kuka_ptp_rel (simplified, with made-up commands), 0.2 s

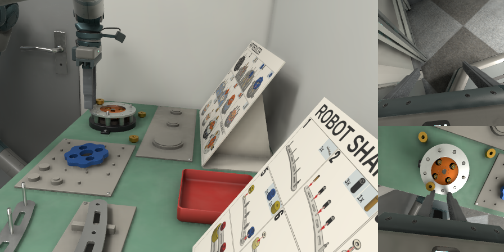R joints 108 3 -102 114 -77 73 -80, 415 93 914, -1 1 -100, 13 -99 -1, 36. L joints -26 5 -11 83 0 -30 1, 287 191 298, 44 -10 -89, -20 -98 1, 128. Torso joints 625. Camera 728 -851 1218, -2 94 -35, 100 5 8

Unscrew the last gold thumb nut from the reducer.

R: PTP_REL {A1 -0.62, A2 0.19, A3 -0.17, A4 -3.36, A5 0.34, A6 0.80, A7 -3.47}
L: PTP_REL {A1 0.03, A2 0.04, A3 -0.03, A4 -0.04, A5 0.07, A6 0.00, A7 0.00}
